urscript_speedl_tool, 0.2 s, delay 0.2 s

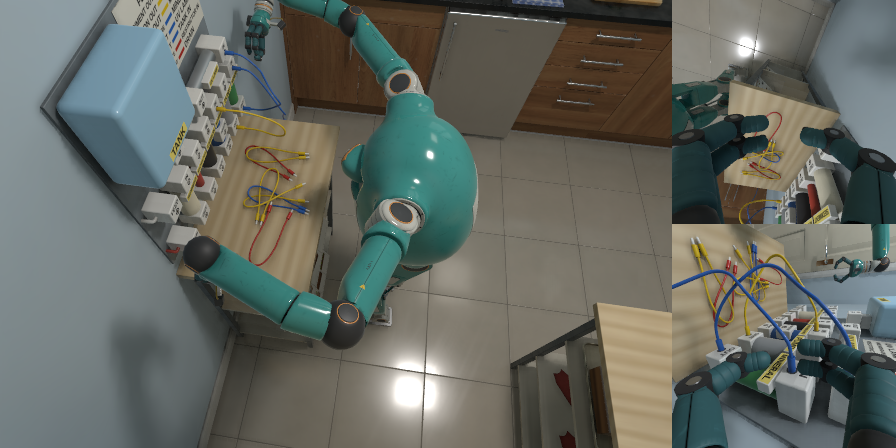R -266 947 1140, -18 46 -87, -9 -89 -45, 26, tips 0 -22 129, 12 21 130, -12 21 130. L -264 978 385, -2 98 17, -99 0 -10, 30, tips 0 25 129, 12 -23 130, -12 -23 131. Base. Camera 2109, 0 88 48, 100 0 0

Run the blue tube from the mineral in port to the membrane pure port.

speedl(in_tool([0.020, -0.052, -0.049, -0.21, 0.12, 0.56]), a=5) # right
rq_move(203) # right
set_thumb([0.000, 0.000, 0.000]) # right
set_index([0.000, 0.000, 0.000]) # right
set_middle([0.000, 0.000, 0.000]) # right
speedl(in_tool([0.000, 0.000, 0.000, 0.00, 0.00, 0.00]), a=5) # left
rq_move(193) # left
set_thumb([0.000, 0.000, 0.000]) # left
set_index([0.000, 0.000, 0.000]) # left
set_middle([0.000, 0.000, 0.000]) # left
set_base([0.000, 0.000, 0.00])
